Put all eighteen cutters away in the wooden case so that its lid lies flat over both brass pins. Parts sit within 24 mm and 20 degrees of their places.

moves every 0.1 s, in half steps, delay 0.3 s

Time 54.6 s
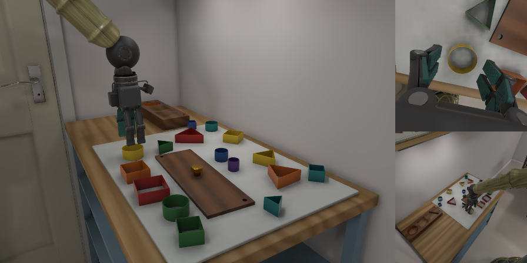C519 R449577453500600500547500412076e368436420

R501532498
R500524500
R499512502
hold
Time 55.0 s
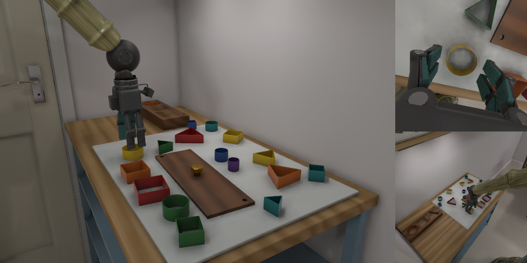C519 R449580452500600500547500412076e370437421

R498500499
R498500499
R500500500500500500481
hold
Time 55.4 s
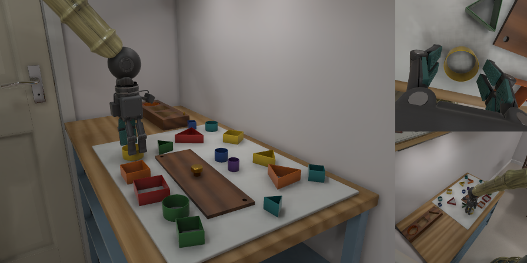C519 R449584452500600500548500412076e373438422

hold
hold
R497494501
R499470502
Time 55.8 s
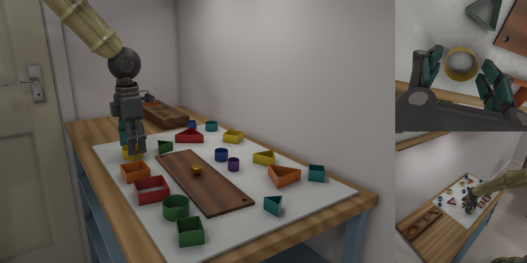C519 R449584452500600500548500412063e373438422

R500444504
R498424525e449486499
R497424550e447494514
R497448581e465508533
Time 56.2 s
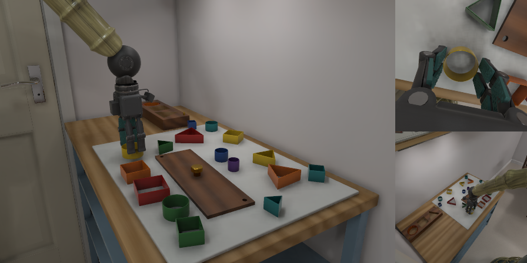C519 R449581452500600500548500412061e371437421

R497476599e486518548
R498494609
R496500611
R496502611
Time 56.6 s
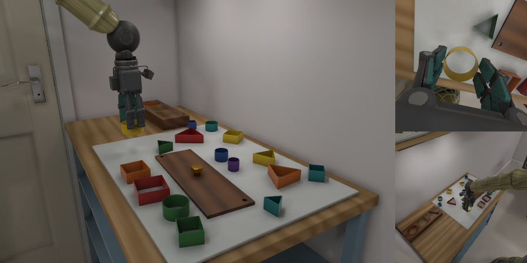C519 R449566463500600500548500412061e361436424

R496502611
R496502611
R495500610
R495500610e502542558
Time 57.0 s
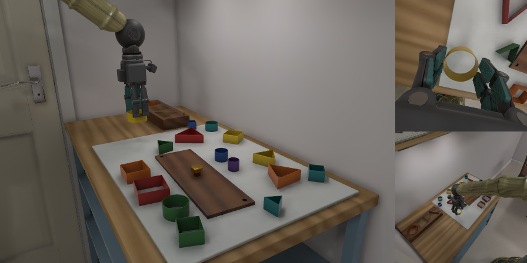C519 R448566487500600499547499412061e361442437

R496500611
R496502611
R498502609
R496500608
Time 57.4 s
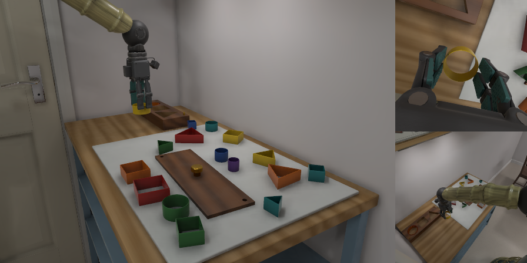C519 R447565511500600499547499412061e361451449

R498500609
R498502609
R498502609
R496502611e521570553
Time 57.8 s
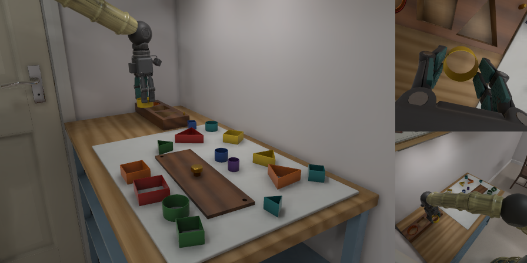C519 R447566536500600499547499412061e364461461

R496502608
R496508597
R499514580
R501518555
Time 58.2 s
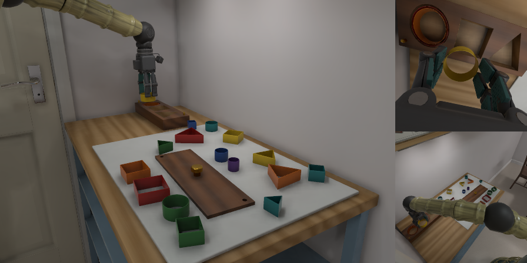C519 R446566560500600499547499412061e369476473

R500518531
R500510512
hold
hold
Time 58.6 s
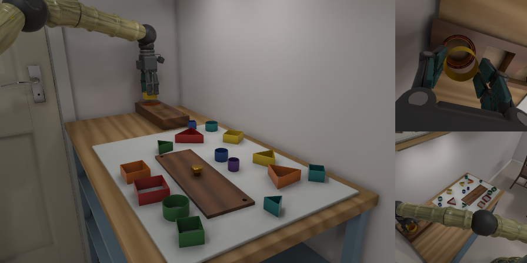C519 R445568578500600499547499412061e375491482

R501500498
hold
R501500498
R501500498
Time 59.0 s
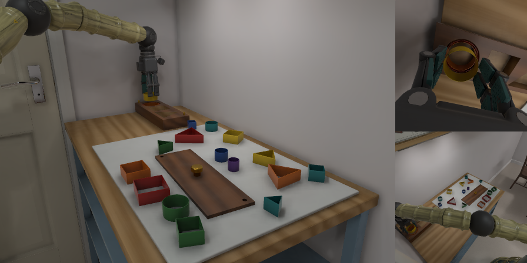C519 R446570579500600500547500412061e376493482

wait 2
R500512500
R500526500
R500532500
R500530500
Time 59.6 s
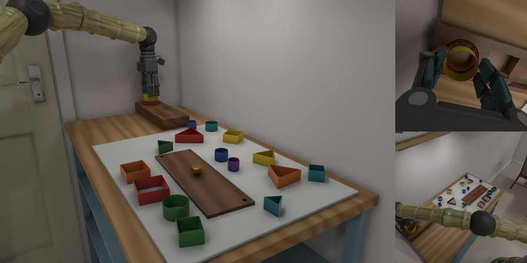C519 R446570579500600500547500412061e376493482

R498526499
R498524499
R500514500
hold
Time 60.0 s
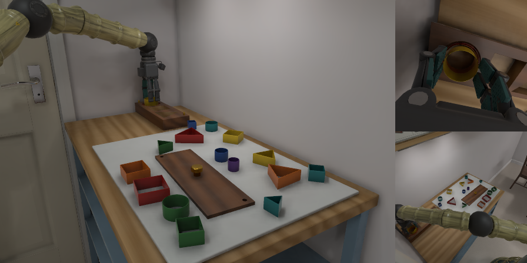C519 R446576579500600500547500412061e376494483

hold
hold
hold
hold
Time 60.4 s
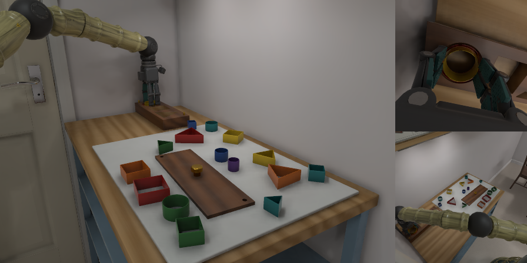C519 R446580579500600500547500412061e376495484

R497500501
hold
hold
R500498500
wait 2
R500500500500500500514
R500500500500500500506
